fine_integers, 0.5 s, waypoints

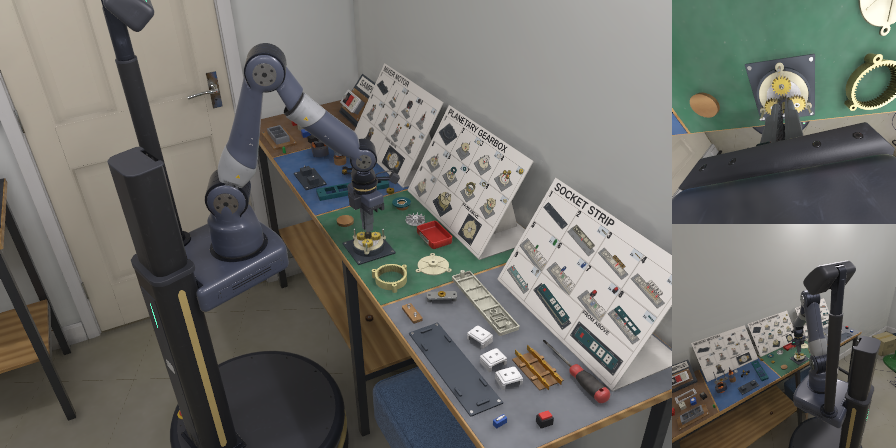R 350 -225 80, 0 0 -100, -15 -99 0, 6. Base. Camera -615 -1371 1088, 50 67 -55, 76 -64 -8
34966,-22451,7956,-31276,2396,-5,643,0,0,0

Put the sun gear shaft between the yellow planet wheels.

35024,-22484,6540,-31289,2355,-15,0,6,12,0
